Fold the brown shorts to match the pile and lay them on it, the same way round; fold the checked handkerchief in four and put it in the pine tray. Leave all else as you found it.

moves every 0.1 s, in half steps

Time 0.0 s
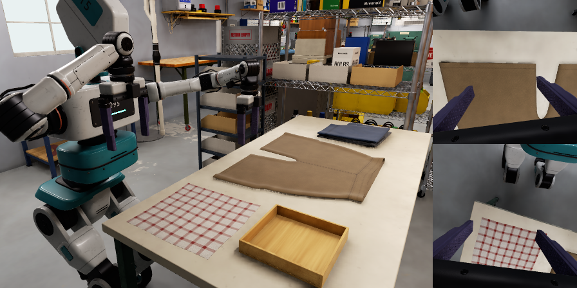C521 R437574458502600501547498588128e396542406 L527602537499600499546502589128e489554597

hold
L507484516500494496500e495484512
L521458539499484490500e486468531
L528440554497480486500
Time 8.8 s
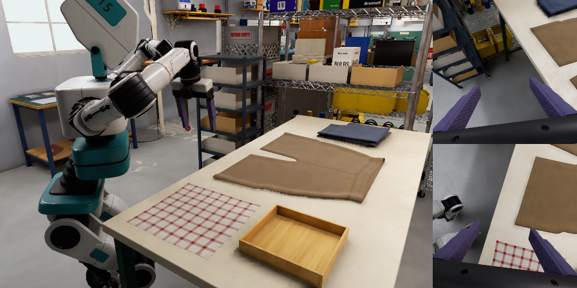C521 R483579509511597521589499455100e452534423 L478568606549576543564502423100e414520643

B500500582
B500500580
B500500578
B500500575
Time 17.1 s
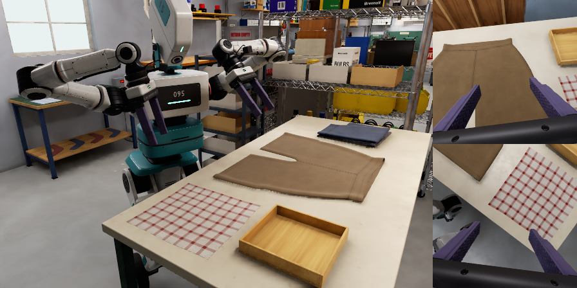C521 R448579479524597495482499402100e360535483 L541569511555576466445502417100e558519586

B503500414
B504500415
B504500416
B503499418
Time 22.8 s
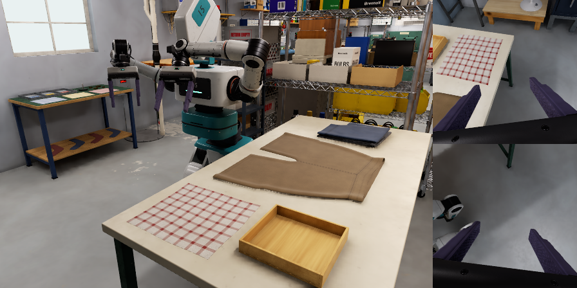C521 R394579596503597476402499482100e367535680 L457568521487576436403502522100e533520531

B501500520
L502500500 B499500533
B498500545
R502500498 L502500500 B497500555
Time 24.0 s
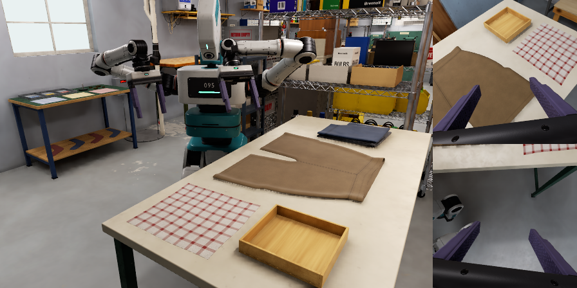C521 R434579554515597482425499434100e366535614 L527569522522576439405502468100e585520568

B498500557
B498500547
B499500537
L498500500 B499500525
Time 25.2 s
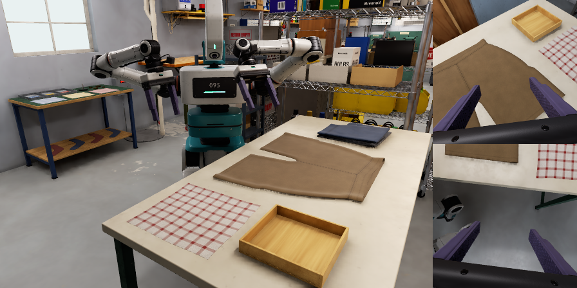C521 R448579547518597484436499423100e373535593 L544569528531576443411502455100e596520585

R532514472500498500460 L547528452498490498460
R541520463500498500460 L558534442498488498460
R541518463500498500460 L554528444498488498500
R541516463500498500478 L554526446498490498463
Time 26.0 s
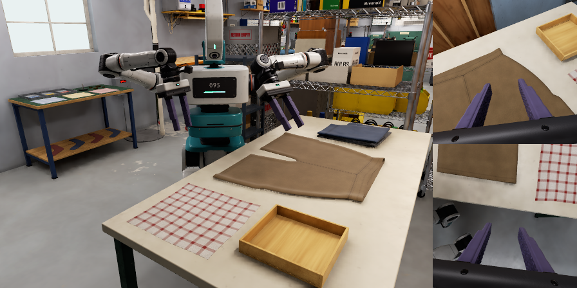C521 R466587530518597485439499421055e388532577 L569582505543574448420504439055e603531583

R541516463500498498500 L554530446496490498500
R541516465500496498500 L552530446498490498500
R541518465e540498475 L552530444498488500500
R539516465498498500500 L552528444496488498500
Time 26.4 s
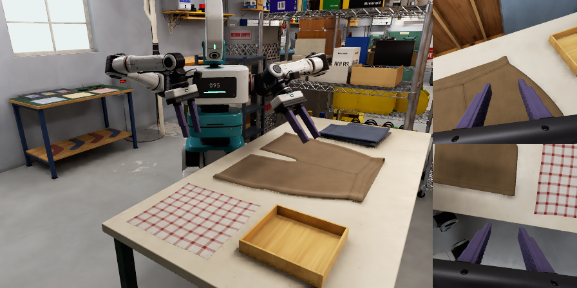C521 R475590523519597486441500420055e397533571 L581588493548573451426503433055e602535580

R539516463498498500500 L552528446496490498500
R541518463 L552528446498490498500
R541518465498498500500 L552530444498490498500
R541518465498496500500 L552530444496490498500
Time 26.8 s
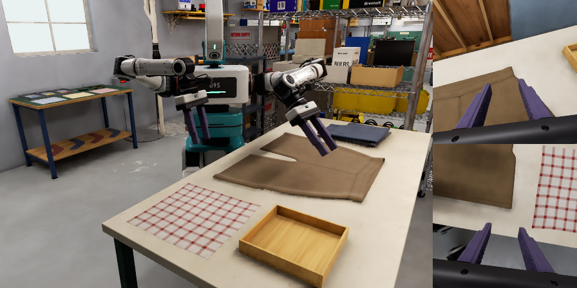C521 R484594515519597486442499419055e407534565 L593595481553572454432503427055e599540576

R541516465 L554530444496490498500
R541518465500498498500 L554530444498488498500
R539520465 L550530448498490498500
R530528476498498500500 L535530461
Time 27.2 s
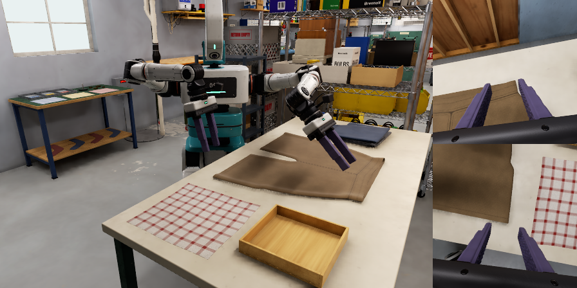C521 R493599507520597486444500417055e418537560 L604602469557571458438503421055e593546569

R523536486498498500500 L522532474498498500500
R519542493 L512532479
R519544491 L510534479
R519542491 L515534483
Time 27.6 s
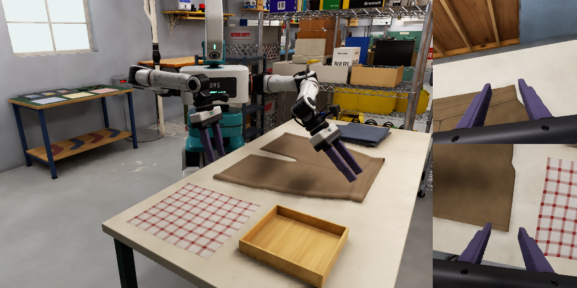C521 R497607505519597486444499417055e423542558 L608608465557571458439503421055e590552567

R519540493 L517534483
R517540493 L517534483
R517538491 L513532483
R510524493 L507520487
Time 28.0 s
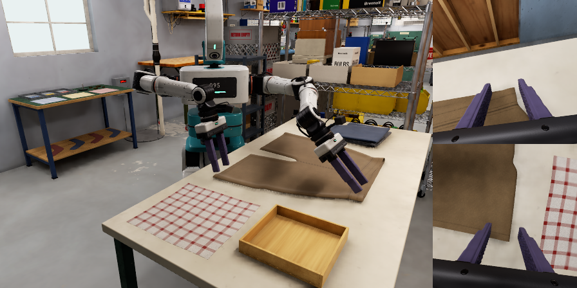C521 R501616503519597486444499417055e427547556 L611616461557571458439503421055e587557564

hold
hold
hold
R500502500
R500504502 L500502502
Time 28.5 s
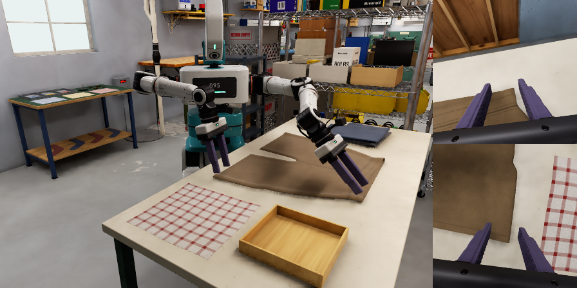C521 R501616503520597486444499417055e427547556 L611617461557570458439503421055e586558564

R498508502 L498506502
R498512504 L498508500
R498512504 L498508500
R498510506 L500506502
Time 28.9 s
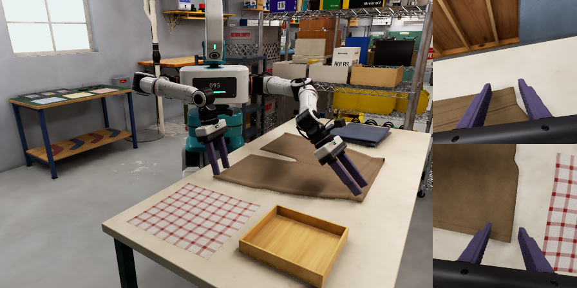C521 R501619504520597486444499417055e427548556 L611618461557570458438503421055e586558564

R498508506 L500506502
R498510504 L500506502500502498500
R498510504500502500500 L498506502
R498510504 L500506500
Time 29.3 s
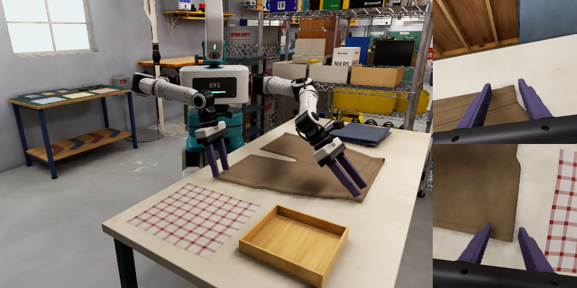C521 R501621505520597486444499417055e426549556 L611619462557570457438503422055e587558564

R498510502
R500512500 L500504500
R500512500
R500512500 L500502500
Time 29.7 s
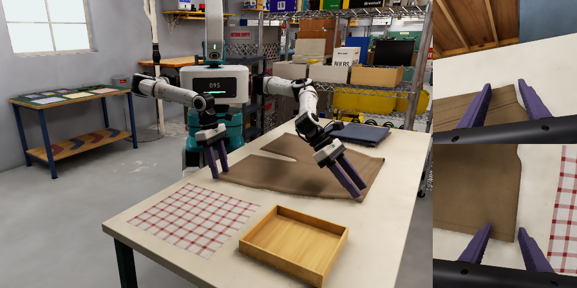C521 R500623506519597486443499418055e425550556 L611620462557570457438503422055e587559564

R500512500 L502502500
R502512500 L500504500
R500512500
R500500500 L500500498
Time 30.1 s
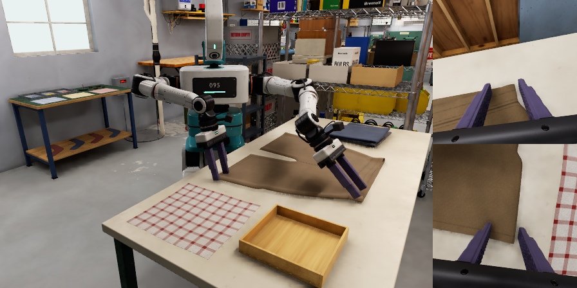C521 R501624506520597485443499418055e425550556 L611620462557570457438503422055e587559564

hold
hold
hold
hold
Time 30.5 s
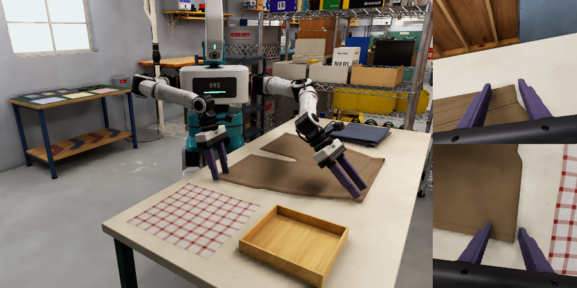C521 R501624506520597486443499418055e425550556 L611620462557570457438503422055e587559564

L500500500
hold
R500504498
R500506498
hold
R500506500
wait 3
R500508500500500500460
R500508500500500500460
R500506500500500500460
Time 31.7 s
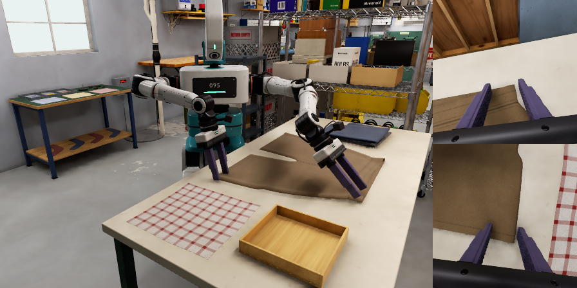C521 R501624506520597486444500417040e425551555 L611620462557570457438503422055e587559564

R498506498498500502490
R496508496498500502491
R496508498500500502492
R498508500500500500490
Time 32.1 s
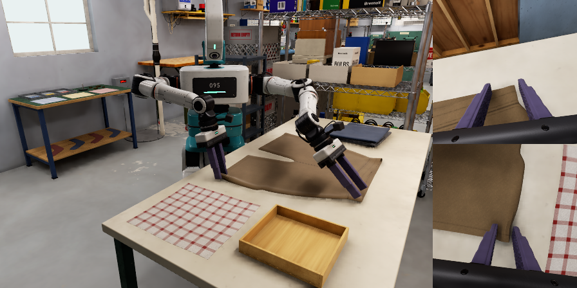C521 R501624505520597485444499417030e425551555 L611620462557570457438503422055e587559564

R500508502500500500470
hold
hold
hold
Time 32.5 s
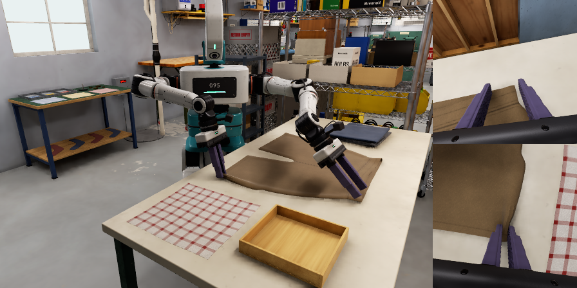C521 R501624506520597485444499417011e425551556 L611620462557570457438503422055e587559564

hold
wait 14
L498502500
L496506500500500502500
L496508502
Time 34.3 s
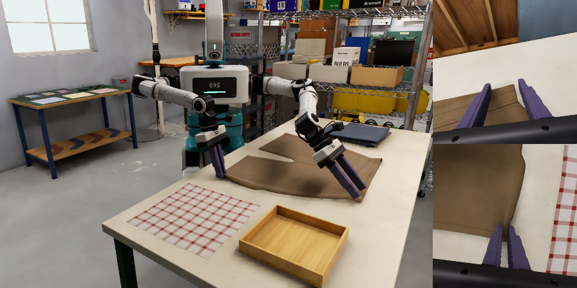C521 R501624505520597485444499417011e425551556 L610621462557570457438503422055e587559564

L496508502
L498508502
L500510500
L500512498
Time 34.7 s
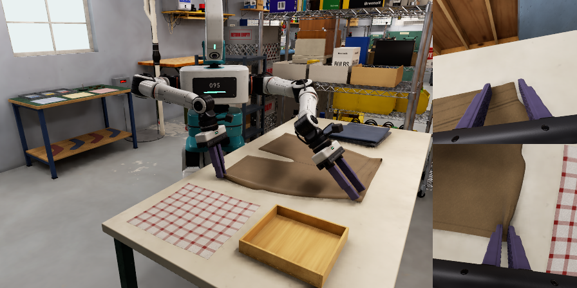C521 R501624505520597485444499417011e425551556 L610623462557570457438502422055e587560564

L498514498
L498514500
L498512500
R500500500500500500500 L500502500
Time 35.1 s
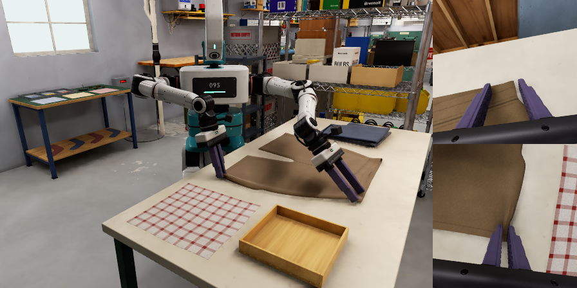C521 R501624506520597485444499417011e425551555 L610624462557570457438503422055e587561564

hold
R500502498
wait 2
R500502500
L498502500
L498504500
hold
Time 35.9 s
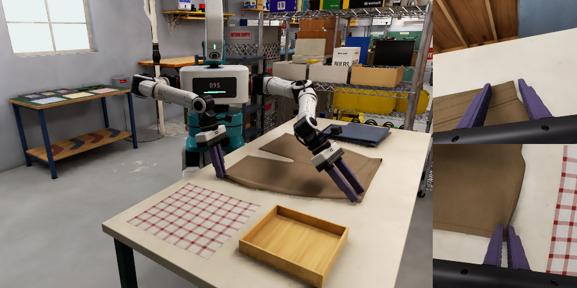C521 R501624505521597485443499417009e425551556 L610624462557570457438503422055e587561564

L500506500
L500508500
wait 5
L500508500498500502460
L500508500498500502460
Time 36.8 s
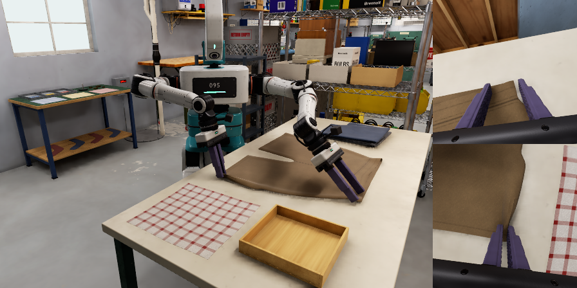C521 R501624506521597485443499417009e425551556 L610624462557570457438502422055e587561564

L500508500500500502460
hold
L498510498500500502460
L498508498500500502490
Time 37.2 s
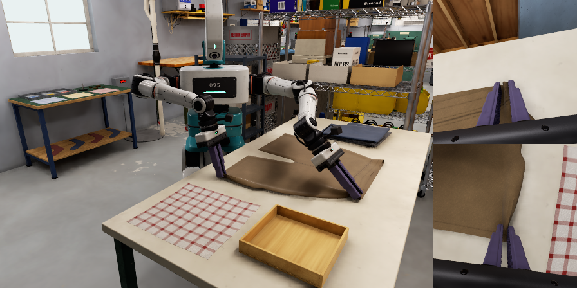C521 R501624506521597485443499417009e425551556 L610624463557570457438502422016e587561564

L498508498500500502492
L498510498500500502495
hold
L500508500
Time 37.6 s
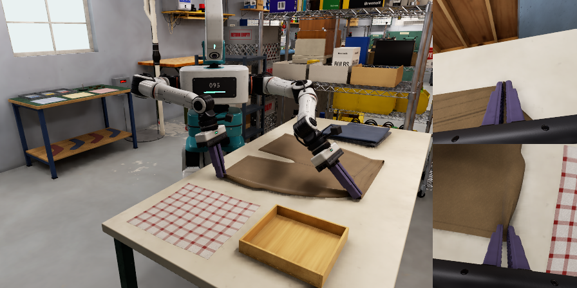C521 R501624506521597485443499418009e425551556 L610624462557570457438502421006e587561564

hold
L500508500502500502490
hold
L500510500500500500500
hold
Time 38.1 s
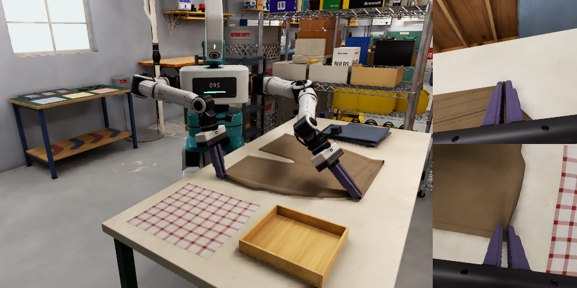C521 R501624506521597485443499417009e425551556 L610624462557570457438502422005e587561564

L500508500
hold
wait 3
R502494500500500502500 L502504500502500502500
R504486502 L502496502
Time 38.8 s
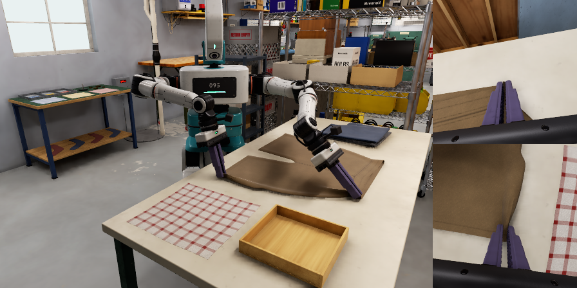C521 R501624506520597485444499417009e425550556 L610624462557570457438502422005e587561564

R506478504502500502500 L502488506502500500500
R508472505502500502500 L505480508502502500500
R511464509 L507474512
R513456513500500502500 L509468513500502500500
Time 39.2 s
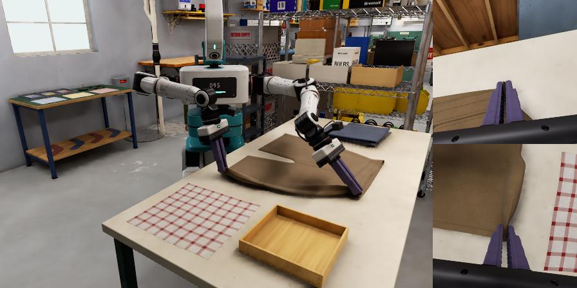C521 R503618507519597486443499418009e427547556 L610620464556571457437503422005e590558566

R513452517 L511462515
R515450517502502502500 L513462517500502500500
R517450519502502502500 L512464521500504500500
R520452521 L512466521
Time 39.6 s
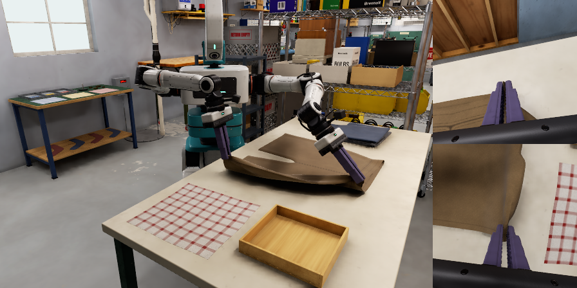C521 R506607511517598487443499418009e430541557 L613612468555571456435503424005e597553570

R522454522500500502500 L516468521500502500500
R522454522502502502500 L518470523
R524456526502502502500 L516470523500502500500
R526456528 L514470523500504500500
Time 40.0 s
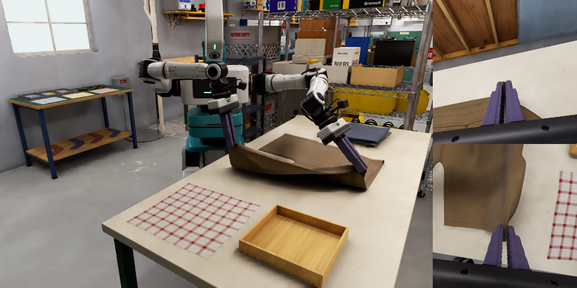C521 R511597516516598487442499419009e434536559 L616605473555571455434502425005e603549575

R524458530500500502500 L516470523
R524460532502502502500 L518474525502502500500
R524462532502502502500 L520476527502502500500
R524464532 L520478529500502500500
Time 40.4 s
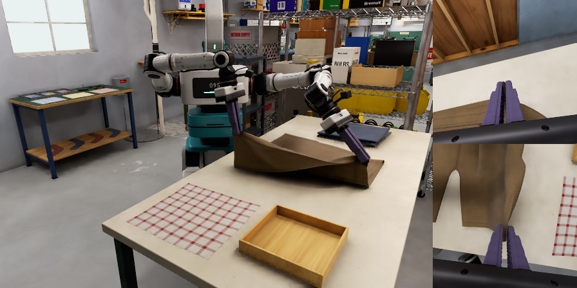C521 R517588523515598488441499419009e439531561 L620599478554571454433503426005e609547581

R526464532500500502500 L520480529500502500500
R527466534502500502500 L518484527500504500500
R529470536502502502500 L518484527
R529472538 L518486527500502500500
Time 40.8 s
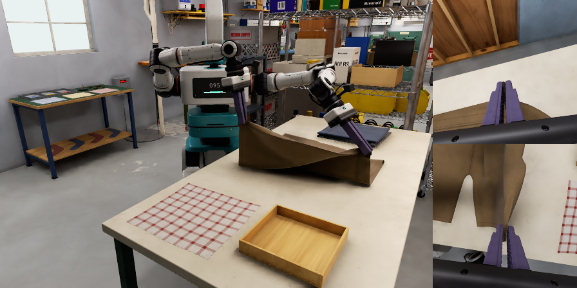C521 R522581530513598489441499420009e444527564 L624595484553570452431503428005e614546588

R531470538500502502500 L518488529500502500500
R531472538 L520490529
R533474538502500502500 L520492529500502500500e520496533
R533476540 L518494529500504500500
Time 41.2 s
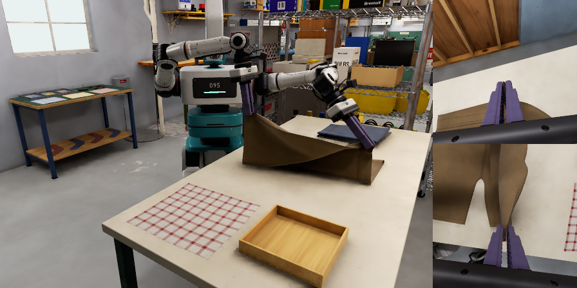C521 R529574538512599489440499420009e451523567 L628593491552570451430502429005e619546595

R533480542502502502500 L520496529
R533486544 L522498528502502502500
R533488544 L520500529502504500500
R529488540 L518500529
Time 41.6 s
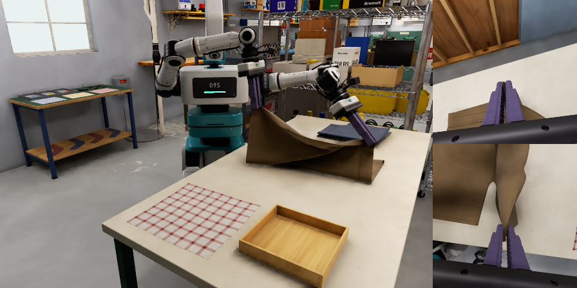C521 R537571548511599490439499421009e457520571 L632593497551571451428503430005e624547602

R516492525 L516500523500502500500
R505498508 L511502515
R500500500502500500500 L505502508
hold
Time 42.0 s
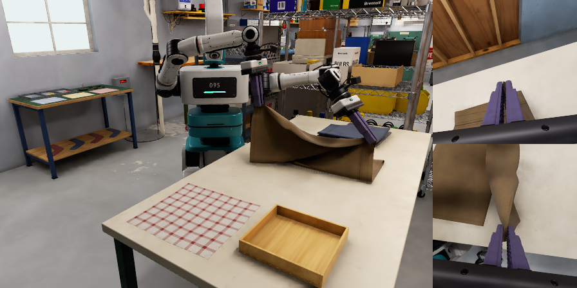C521 R539570551511599490439499421009e459520572 L635593500550571450428503431005e626549606

hold
hold
hold
hold
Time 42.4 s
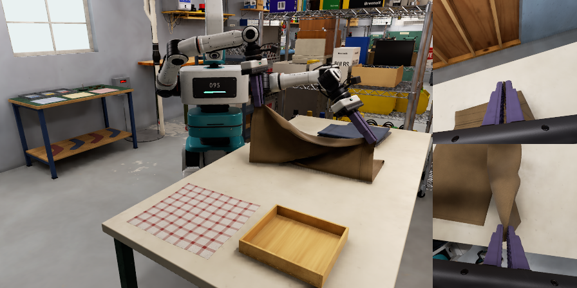C521 R539570551511599491439499421009e459520572 L635593501550571450428503431005e626549606

hold
hold
hold
hold
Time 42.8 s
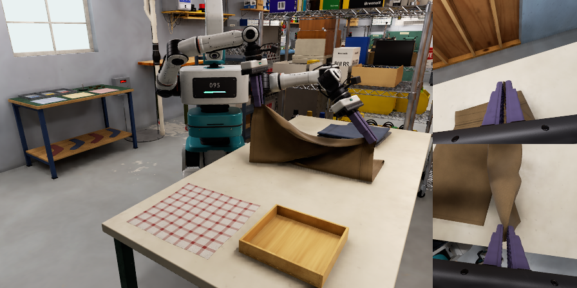C521 R539570551511599491439499421009e459520572 L635593501550571450428503431005e626549606

hold
hold
hold
hold
hold
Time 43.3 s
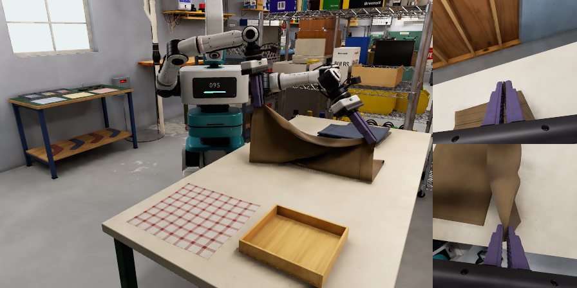C521 R539570551511599491439499421009e459520572 L635593501550571450428503431005e626549606

hold
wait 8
R498500498 L500500500500502500500
L498500498 B500500501
R498500498498502502500 L498500496 B500500502
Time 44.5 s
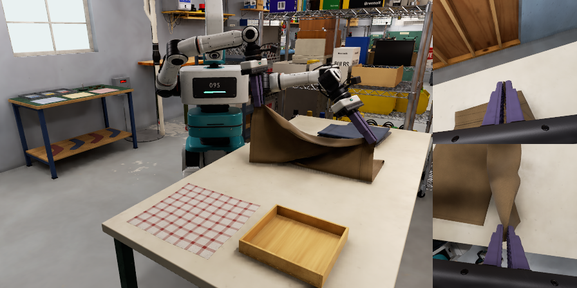C521 R539570551511599491439499421009e459520572 L635593501550571450427503431005e626549606

R498500500 L498500496 B500500504
R496500500 L496500496 B500500505
R494500498 L491500493500502500500 B500500507
R494500496500502498500 L489498489 B500500508
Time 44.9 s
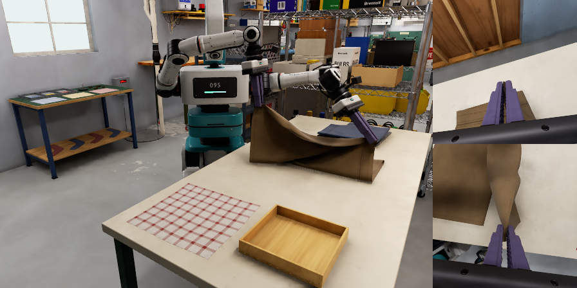C521 R539570551510599490440498420009e460519571 L636593502550571451428503431005e626549607

R492500495502504500500 L487498487500504500500 B500500510
R490500495502504500500 L483500485 B500500511
R488500495500504500500 L483500483500504500500 B500500512
R485500493 L478500480500506500500 B500500513
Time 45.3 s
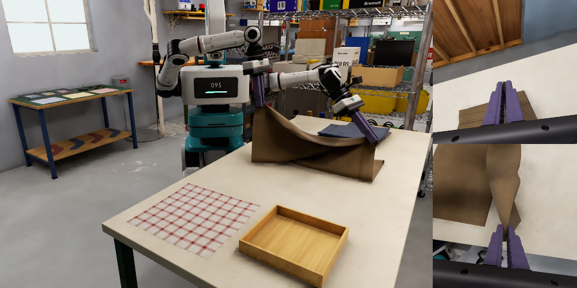C521 R540570552511599491440499420009e460519569 L637593503551571451429503430005e626548609

R483498491500504500500 L476500476500506500500 B500500515
R481500491500506500500 L474500474498506500500 B500500516
R481500491500506500500 L470500472498506500500 B500500517
R479498490500506500500 L468498470500506500500 B500500518
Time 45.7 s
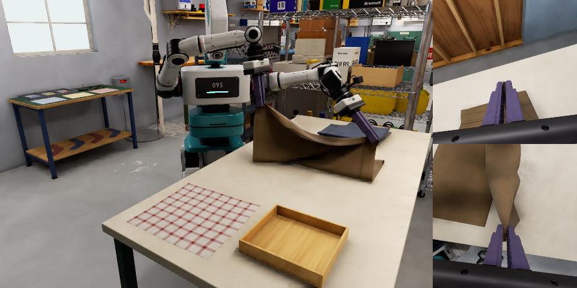C521 R541570552511599491441499419009e460519567 L638593504551571451429502430005e625547610

R477500490500506502500 L465498467500506500500e482486469 B500500519
R475500490500508500500 L465500465500508500500 B500500520
R475498490500508500500 L463498465500508500500 B500500521
R475498488500508500500 L461500463500508500500 B500500522
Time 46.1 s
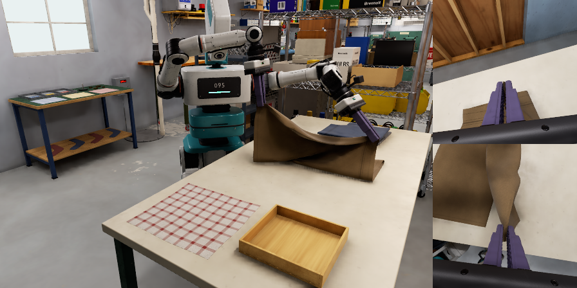C521 R542570552511599491441499419009e460518563 L639593505552571452430503429005e624545612

R473500486500508502500 L459500459500510500500 B500500523
R471500484500508500500 L459500457500510500500 B500500523
R469500486500508500500 L455498457498510500500 B500500523
R469500486500510500500 L453500455498510500500 B500500524
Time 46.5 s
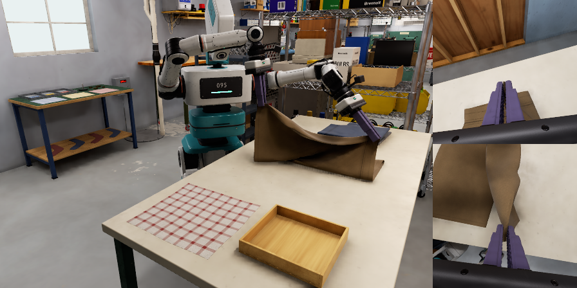C521 R542570553511599491442499419009e460518559 L640593506552571452430503429005e622544613

R469500484500510500500 L454502453500510500500 B500500524
R469500484500508502500 L454500453500510500500 B500500524
R469500484500508502500 L452498453500510500500e473490462 B500500524
R469500484500510500500 L452500453500510500500 B500500525
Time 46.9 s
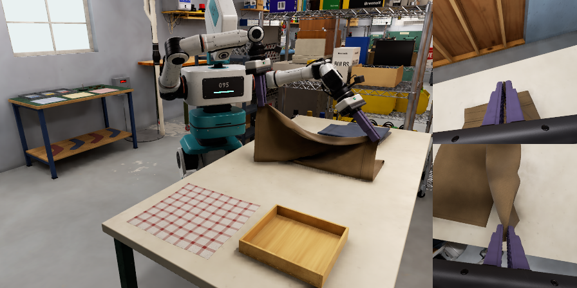C521 R542570553510599491442498418009e461518555 L640593506552571452430503429005e619543614

R467500484500510500500 L452498453500510500500 B500500525
R467500484500510500500 L452500451500510500500 B500500524
R467498484500510500500 L452498451498510500500 B500500524
R467498484500510500500 L450500452498510500500 B500500524
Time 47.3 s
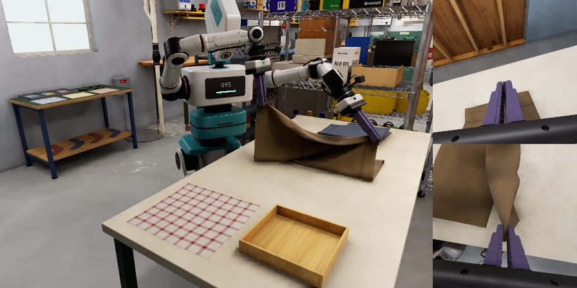C521 R542570553511599490442499419009e461517550 L641593506552571452430502428005e616543614

R469500484500510502500 L452500453500510500500 B500500523
R469500484500510502500 L452500453500510500500 B500500523
R469500484500508500500 L454498453500510498500 B500500522
R469500486500508500500 L455500455500510498500 B500500522
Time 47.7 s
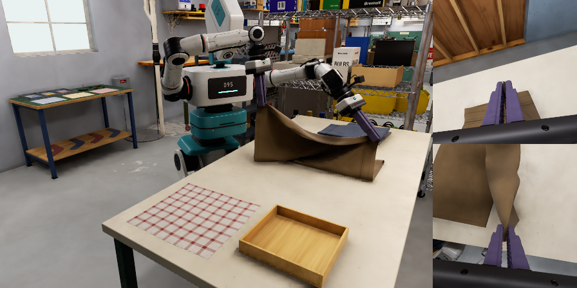C521 R542570553511599490442498419009e461517546 L640593506552571452430503429005e612544614

R471500486500510500500 L455500457498510500500 B500500521
R473500486500508500500 L459500459498510500500 B500500520
R473498486500508500500 L459498459500508500500 B500500519
R471500488500508502500 L459500459500508500500 B500500518
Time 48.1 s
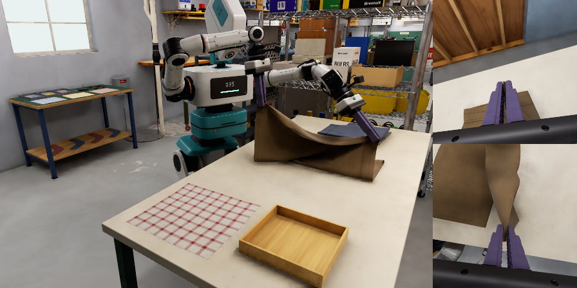C521 R542570552511599490442499419009e461518543 L640593505552571452430503429005e608545614

R473500488500508502500 L461500463500508500500 B500500517
R477500490500508500500 L465500465500508500500 B500500516
R477500490500506500500 L467498466500508500500 B500500514
R479500490500506500500 L468498468500506500500 B500500513
